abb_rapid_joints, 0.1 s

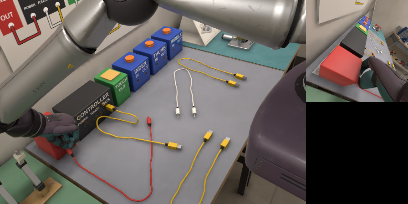R joints -24 83 31 48 119 -86 -32, 584 266 848, 3 2 -100, 3 -100 -2, 0, tips 15 45 123, 23 56 125, 6 55 124, -10 42 60, -21 40 55. Torso joints 788. Base. Camera 43 451 1394, 55 -54 -64, -75 -66 -8
MoveAbsJ [-24.4,82.5,31.0,48.0,119.2,-85.6,-31.6], vmax, fine, tool0;
g_MoveTo 0.0;
Set_thumb [15.0,44.7,122.5];
Set_index [22.7,56.2,124.7];
Set_middle [6.2,55.0,124.3];
Set_ring [-9.7,41.6,60.4];
Set_little [-21.4,39.9,54.9];
Set_torso [788.1];
Set_base [0.0,0.0,0.0];

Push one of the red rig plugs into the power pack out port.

MoveAbsJ [-24.4,83.0,31.1,47.1,119.2,-85.8,-32.8], vmax, fine, tool0;
g_MoveTo 12.4;
Set_thumb [15.0,32.2,124.0];
Set_index [23.8,63.2,125.2];
Set_middle [6.2,63.1,124.8];
Set_ring [-9.7,40.6,64.5];
Set_little [-21.4,39.4,58.0];
Set_base [0.0,0.1,0.0];
